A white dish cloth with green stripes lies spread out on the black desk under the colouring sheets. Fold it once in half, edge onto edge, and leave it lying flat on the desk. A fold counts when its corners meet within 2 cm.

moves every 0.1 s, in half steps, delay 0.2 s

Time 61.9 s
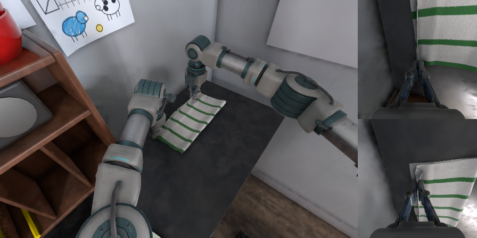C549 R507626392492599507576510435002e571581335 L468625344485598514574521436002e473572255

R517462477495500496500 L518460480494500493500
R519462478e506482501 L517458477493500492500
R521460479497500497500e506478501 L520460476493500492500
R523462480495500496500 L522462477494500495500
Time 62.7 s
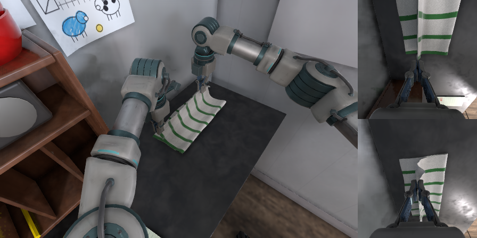C549 R515611385497600503576504435002e579574337 L476610337495600505575508435002e473564254

R526462472495500496500 L526462472494500493500
R529466471496500494500 L529462471494500493500
R530468470494500493500 L530464468493500492500
R532468469493500492500e512482499 L533468467493500492500
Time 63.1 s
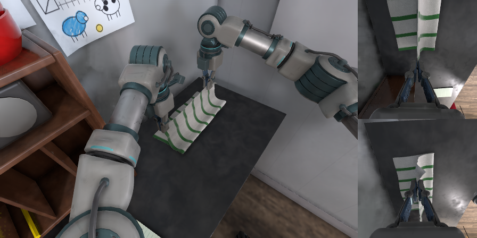C549 R520603380500600500576500435002e585571338 L481601332500600501575501434002e474560252

R532472469493500492500e517472497 L538472467493500492500
R533478467494500493500e525476498 L537482464494500493500
R534484465 L537492462
R530492470 L536500461
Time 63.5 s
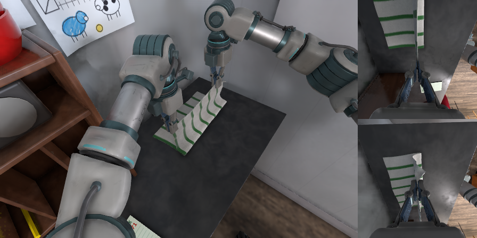C549 R527598374505600496576494435002e591567339 L489595326505600496575494435002e473557250

R523494475498500499500 L531502466
R516496479e519472493 L521502474
R509496486e511464490 L509500485
R498496499e494482495 L497500497e508502506
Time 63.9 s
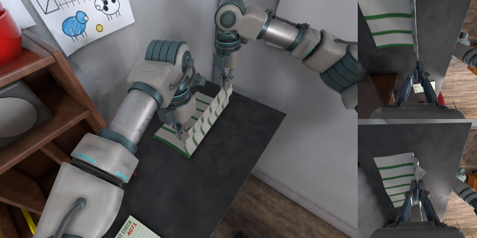C549 R533597369506600495576492435002e599566339 L496596319506600495575493434002e468555246

R484504510501500503500e477500498 L483504508501500503500
R473506520503500504500e466504497 L473506520503500504500
R469512523503500504500e457506498 L467512524503500504500
R466518526503500503500 L464518525505500504500
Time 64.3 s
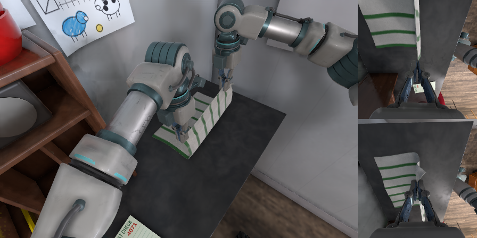C549 R531597370505600496576493435002e600561338 L494597320505600496575493435002e468555245

R466522526505500504500 L466520526505500504500
R469526523505500504500 L469524523505500504500
R475524521505500504500 L473524520505500504500
R479522517505500504500 L477522516505500504500
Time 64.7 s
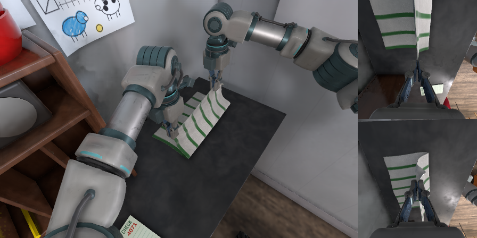C549 R524602376503600497576496435002e591562337 L487601326503600498575496434002e470557248

R482518511505500504500 L483520514
R488514508 L488514508
R494508504 L492508503501500503500
R497500501 L496502498
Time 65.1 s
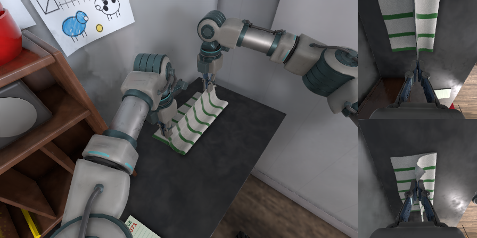C549 R519607380500600499576499435002e587565337 L482607331501600500575499434002e471561251

L500500496
R500496496
hold
hold
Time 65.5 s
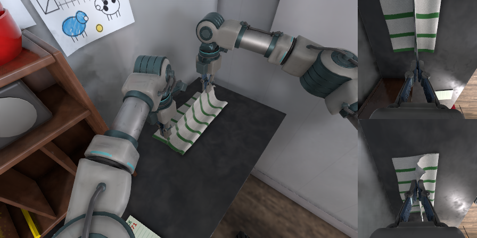C549 R519608381500600500576500435002e585566337 L481608331499600500575500434002e471562251

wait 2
R498500499 L496500500
R493506506 L489506506
R487516509 L483516512
R483522512 L479522517
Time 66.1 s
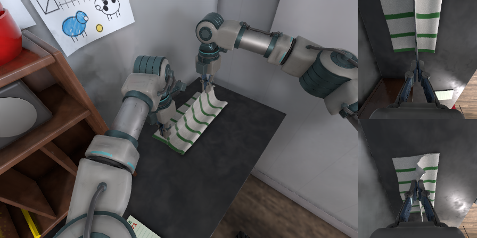C549 R518609382500600500576500435002e585566337 L481608332500600500575500434002e471562251

R482524511504500502500 L477526516504500502500
R482524509 L477528516
R483522508505500504500 L478526514505500504500
R485522508505500504500 L481524513505500504500
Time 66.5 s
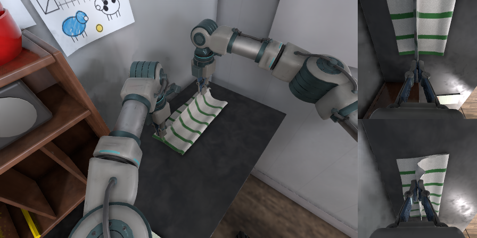C549 R514614385499600501576501435002e579569336 L476614336499600501576501434002e474566254

R488522508505500504500 L482524511505500504500
R489520506 L485520508505500504500
R492514503505500504500 L489516504505500504500
R496508498505500504508 L493510501505500504515
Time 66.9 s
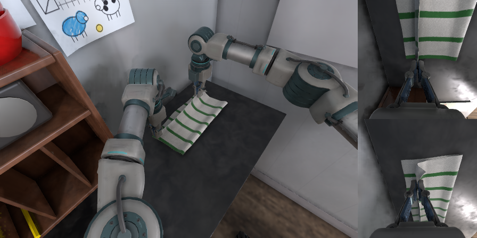C549 R511620388497600503576504435002e576573336 L472620340497600503575504435002e476570257

R498500499505500504500 L494502499503500503508
R495498502505500504517 L493498501505500504517
R494498504505500504500 L493498501505500504500
R492498503504500506510 L491496500505500504518
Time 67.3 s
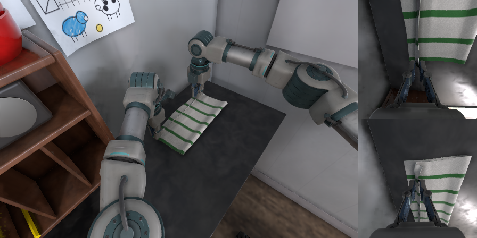C549 R510622389494600506576508435013e577574336 L470622341494600505575508435010e477572257

R492496503504500506500 L493496501505500504500
R494498504505500504505 L493498501504500506505
R496498500505500504500 L495500502504500506500
R496498498505500504500 L496498500505500504500
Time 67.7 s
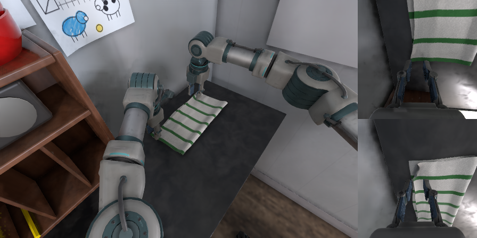C549 R508622391490599508575513435030e577575336 L468622343490599509575513435030e476571257

hold
hold
hold
R502498496
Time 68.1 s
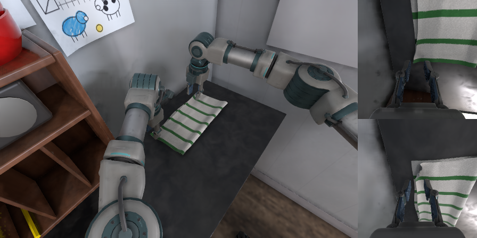C549 R507622391488599511575516436032e578575337 L467622344488599511574516435032e476571257

hold
R506498496
R510498498e494500499
R513498501e494500499
R513496501500500500496e494502499
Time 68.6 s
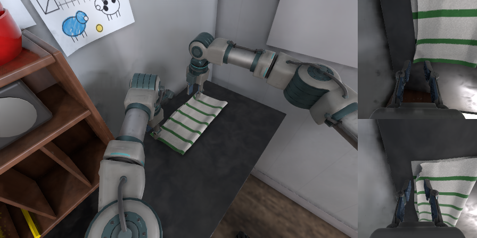C549 R507623391488599511575516436032e578575337 L467622344488599511575516435032e476571257

R512498499
R512500499
R513500501
R513500501
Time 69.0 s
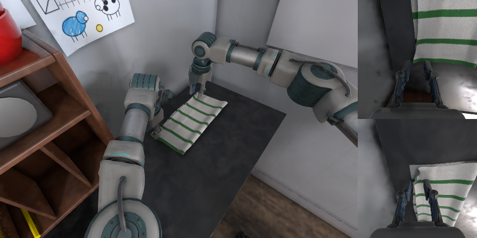C549 R510623392488599510575516436028e580574337 L467622344488599511575516435032e476571257

R511500501
R509502500
R508502502
R507502503
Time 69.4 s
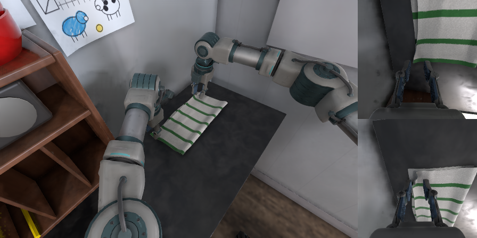C549 R512624394488599510575516436028e582574338 L467622344488599511575516435032e476571257

R507502503
R503502503
R499502506
R496500505502500501500
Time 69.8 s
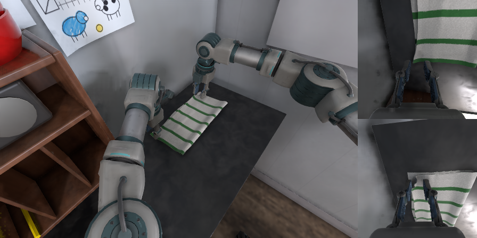C549 R513625395488599510575516436028e583575338 L467622344488599511575516435032e476571257

R496496505
R496494505503500503500
R494494504503500503500
R496496505503500503500
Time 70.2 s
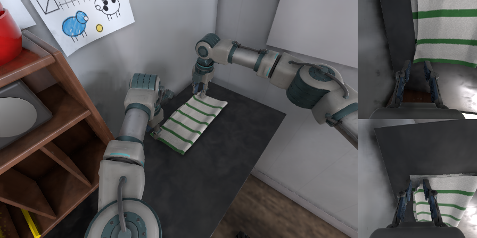C549 R512626397488599511575516436028e580576338 L467622344488599511575516435032e476571257

R494496504504500502500
R494496504504500502500
R494496504503500503500
R496496505503500503500
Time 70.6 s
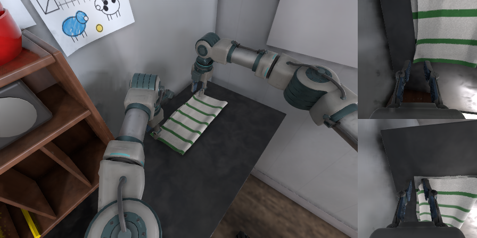C549 R511626399486598512574519436028e578577337 L467622344488599511575516435032e476571257

R497496503
R495496502504500502500
R495496502503500503500
R496496505503500503500
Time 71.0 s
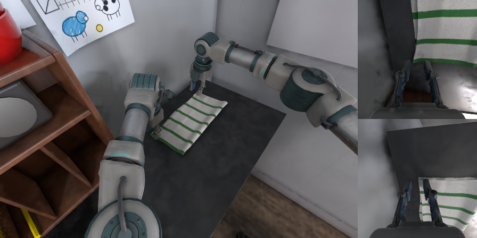C549 R510625401484598514574521436028e575577336 L467622344488599511575516435032e476571257

R497496503
R496496500
R497496497502500501500
hold
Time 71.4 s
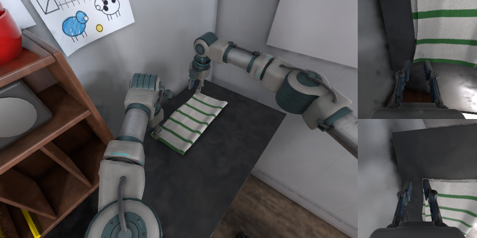C549 R508626403482597515574524437028e572578335 L467622344488599511574516435032e476571257

hold
hold
hold
R505496489
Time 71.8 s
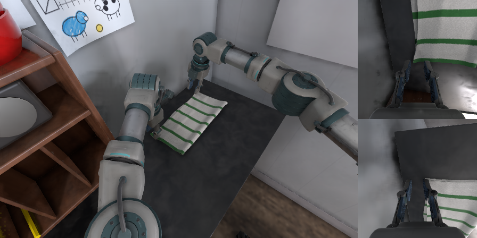C549 R507625404482597516574524437028e570578334 L467622344488599511575516435032e476571257

hold
hold
R504496491
hold
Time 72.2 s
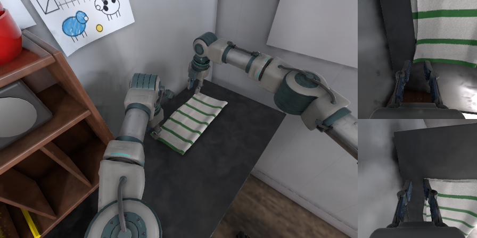C549 R508625404482597516574524437028e572578335 L467622344488599511574516435032e476571257

hold
R503492493 L501494494
R503486493 L502490492
R504478491 L507482490
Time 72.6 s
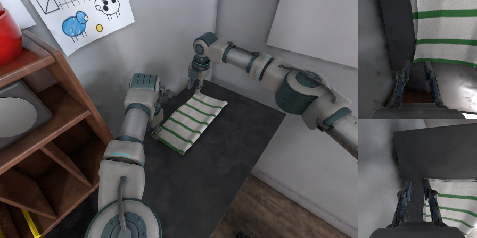C549 R508625404482597516574524437028e572578335 L467622344488599511575516435032e476571257

R505474489 L510478487
R511468485 L515472483
R518464480500502500507 L519468478500500500506
R526460472 L528464473499500497500
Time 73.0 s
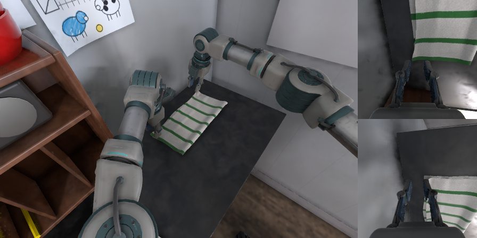C549 R508621403482597516574524437028e572576335 L469619343488599511574516435032e475569256

R533458467499500497519e543476511 L535462472497500497519
R539456463495498496500e541476506 L537462469495500496500
R544456458494500495523e539478507 L538462467494500493520
R548458454491500491500e539478501 L538462467494500493500
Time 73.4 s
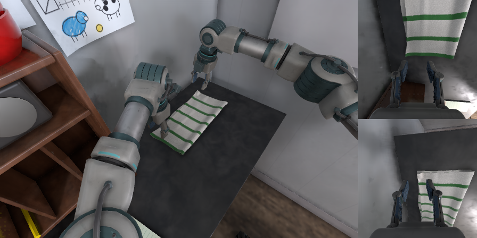C549 R514613398483597516574523436048e584571338 L475612338489599510575515435051e472564253

R551462451490500489526 L536466466493500492524
R547462451488500488500 L533470471493500492500
R542468453487500485523 L528476473493500492521
R536472461487500485500 L522478477494500493500
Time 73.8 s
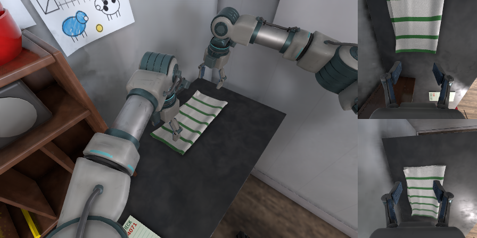C549 R524605389489599510575515435080e595565339 L483604331494600505575508435081e471559250

R530480468488500488500 L518480480494500493500
R523484475491500491500 L511486485
R515488483494500493500 L507490490497500497500
R507494490
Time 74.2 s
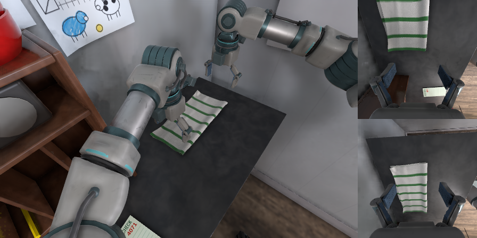C549 R531600382497600502575503434096e600563339 L488600327499600501575502434096e470557249

hold
hold
hold
hold
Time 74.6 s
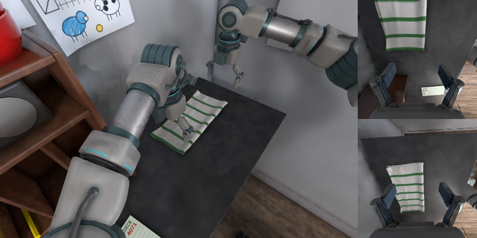C549 R533600380500600501575501434096e600563339 L488600327500600500575500434096e470557249

R500496496
R499496497
R498496499
hold
R499496497
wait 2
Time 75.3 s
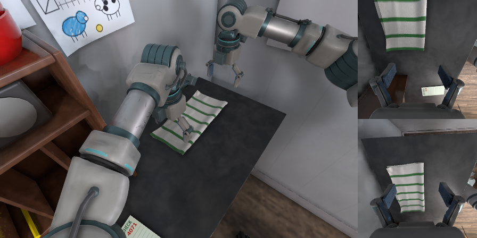C549 R532600381500600500575500434096e599563339 L488600327500600500575500434096e470557249

hold
hold
hold
hold
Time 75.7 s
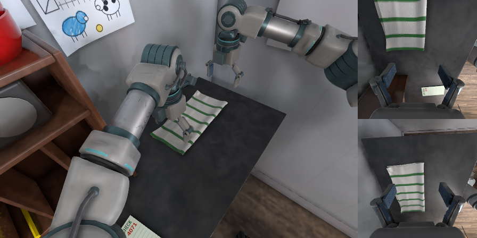C549 R532600381500600501575500434096e599562339 L488600327500600500575500434096e470557249

hold
hold
hold
hold
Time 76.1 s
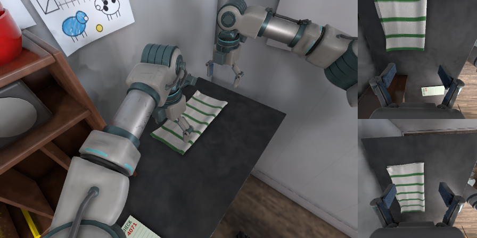C549 R532600381500600501575500434096e599562339 L488600327500600500575500434096e470557249

done
